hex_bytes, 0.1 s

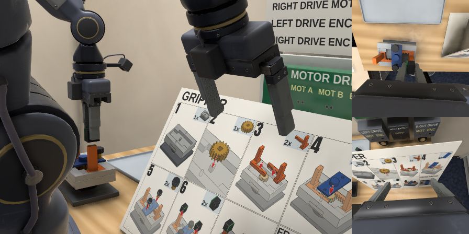R 94 108 495, 33 91 26, 61 0 -79, 110. L -181 223 820, 0 100 0, 55 0 -84, 21. Base. Camera 379, 0 22 98, 100 -1 0

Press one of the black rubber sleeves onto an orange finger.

80080080080080080000080080080D8007FD7E4FF1800800800
